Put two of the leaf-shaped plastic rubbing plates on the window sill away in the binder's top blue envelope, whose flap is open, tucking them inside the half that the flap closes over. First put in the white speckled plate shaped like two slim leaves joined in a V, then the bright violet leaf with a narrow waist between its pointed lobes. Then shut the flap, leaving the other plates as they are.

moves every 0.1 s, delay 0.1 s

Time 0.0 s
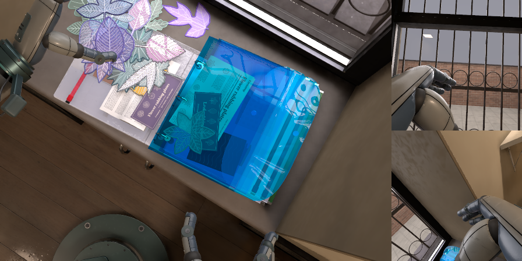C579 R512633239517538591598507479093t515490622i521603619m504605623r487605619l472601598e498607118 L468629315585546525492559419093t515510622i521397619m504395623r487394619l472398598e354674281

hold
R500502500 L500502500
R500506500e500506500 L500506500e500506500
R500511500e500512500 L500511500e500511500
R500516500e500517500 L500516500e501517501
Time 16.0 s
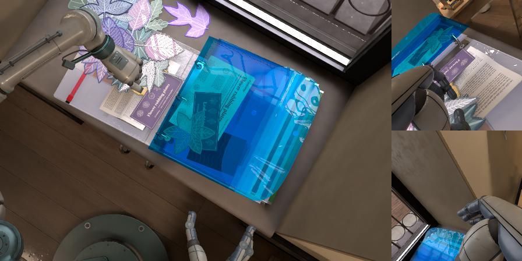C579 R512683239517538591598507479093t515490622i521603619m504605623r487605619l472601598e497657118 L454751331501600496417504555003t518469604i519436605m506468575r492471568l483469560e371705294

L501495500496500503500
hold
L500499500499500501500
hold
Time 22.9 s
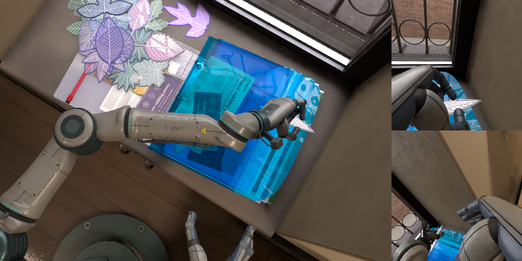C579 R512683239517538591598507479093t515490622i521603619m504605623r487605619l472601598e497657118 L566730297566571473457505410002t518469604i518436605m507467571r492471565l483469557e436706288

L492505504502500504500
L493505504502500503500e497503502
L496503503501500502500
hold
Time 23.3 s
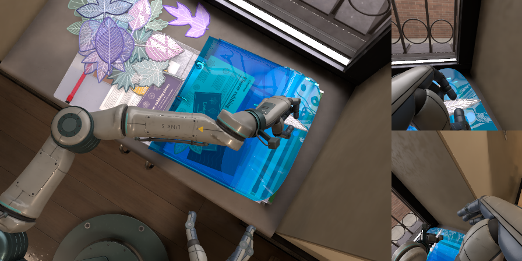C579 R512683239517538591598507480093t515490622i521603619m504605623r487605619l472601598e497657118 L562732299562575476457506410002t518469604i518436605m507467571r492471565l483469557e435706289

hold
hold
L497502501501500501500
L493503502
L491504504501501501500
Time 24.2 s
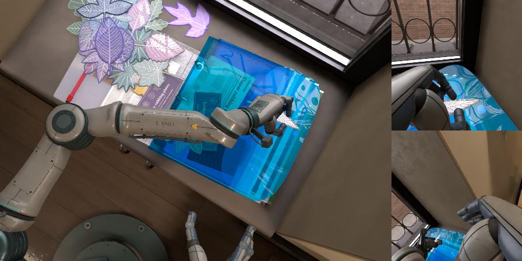C579 R512683239517538591598507479093t515490622i521603619m504605623r487605619l472601598e497657118 L558734300559577477456507411002t518469604i518436604m507467571r492471565l483469557e431706291

L492505505
L495505504500500501500
hold
L499505501500500501500
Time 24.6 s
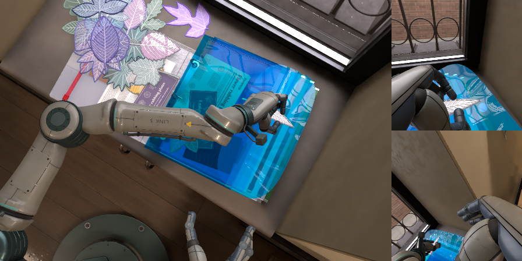C579 R512683239517538591598507480093t515490622i521603619m504605623r487605619l472601598e497657118 L555734302558578478456507410002t518469604i518436604m507467571r492471565l483469557e429706292

hold
Lt500496498m500500499l501500500
L500504501t500498499i501503499m500500503r499500502l500500502
L500503501t500502499i500499500m500499510r500501506l500500506
L500502500t499504501i499495501m500497510r499499508l500500510
L500501500500500500500t499505501m500497509r500499507l499499510
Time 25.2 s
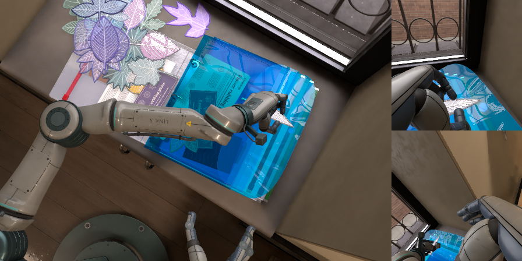C579 R512683239517538591598507479093t515490622i521603619m504605623r487605619l472601598e497657118 L555734302557579478456507410002t518469604i519436604m507467574r492471567l483469559e429706292

L501499499t500503501i499494502m500499504r500499505
L502497498500500501500i499496501m500499503r500499503l500499505
L506495496501500505500t500500499i500499500m499499503r499499502
L510495494502500509500i500501500r499499502
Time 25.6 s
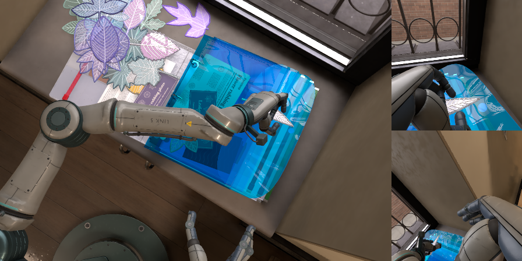C579 R512683239517538591598507479093t515490622i521603619m504605623r487605619l472601598e497657118 L555734302557579478456506410011t518474605i517430606m507465583r492470576l482468569e429705292

L512494492503500510500m500499502l500499501
L513495490504500511500m500499502
L513496490504500511500
L513497490504500510500e527497478
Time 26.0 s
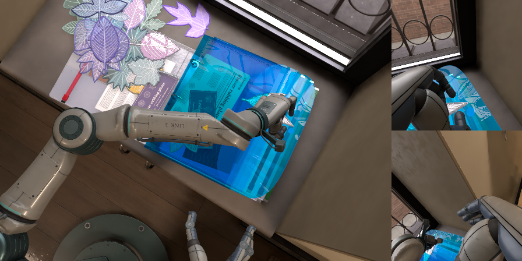C579 R512683239517538591598507479093t515490622i521603619m504605623r487605619l472601598e497657118 L559732299545587481455504411011t517474604i517431606m506464585r491469578l481468570e439701286

L512498491504500508500m500500501e524497479
L510499492503500507500
L506498495502500504500
hold
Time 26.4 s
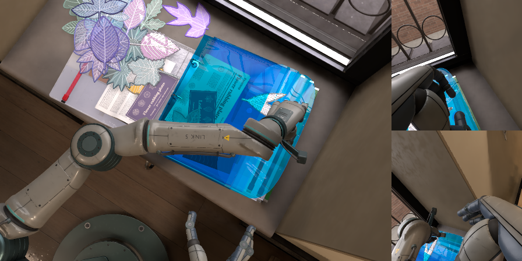C579 R512683239517538591598507479093t515490622i521603619m504605623r487605619l472601598e497656118 L564731295533593485454502411011t517474604i517431605m506464587r491469578l481468570e450699277

hold
L500500500t500495500i501505499
hold
Li500505499
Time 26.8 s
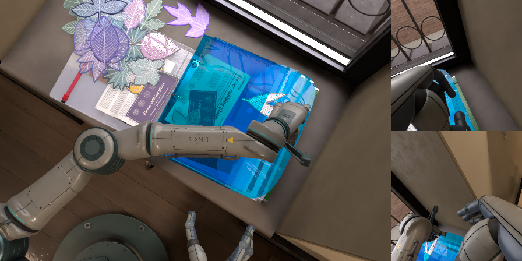C579 R512683239517538591598507479093t515490622i521603619m504605623r487605619l472601598e497656118 L564731294532594486454502411010t517473604i518432605m506464587r491469578l481468570e450699276

Li500505499
L499500500t500499500
L498500500t500498500i501504499
L498500501t500497500i501504499
